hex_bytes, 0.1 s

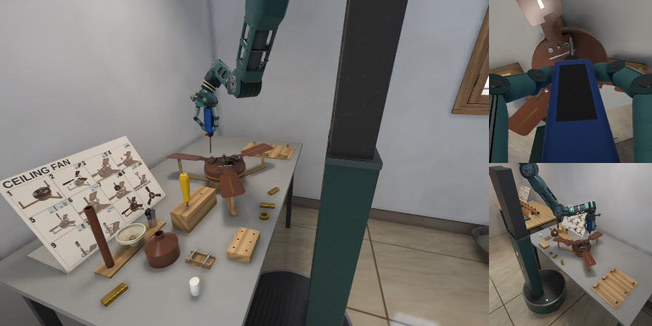R -164 260 988, 3 100 0, 93 -3 36, 39, tips 0 -27 151, 29 16 153, -21 12 156. Base. Camera 1249, -1 41 91, 100 3 0

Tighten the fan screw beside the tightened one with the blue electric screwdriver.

7F88008018007F8810D55800800800800800800800800800800800800
